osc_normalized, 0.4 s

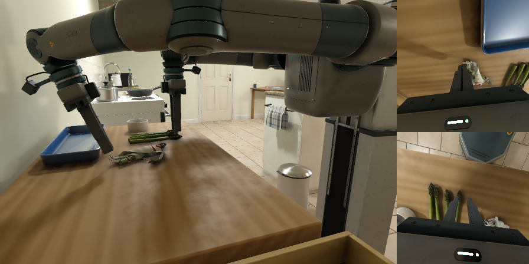R 533 -74 51, 0 0 -100, -21 98 0, 27. L 712 153 57, -34 -7 -94, 20 -98 0, 2. Base. Camera 539 742 235, -10 -96 -24, -99 11 -2

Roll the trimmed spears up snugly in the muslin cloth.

[0.109, 0.169, 0.006, 0.002, 0.000, 0.319, 0.52, 0.001, 0.000, 0.000, 0.000, 0.000, 0.000, 0.97, 0.000, 0.000, 0.000]
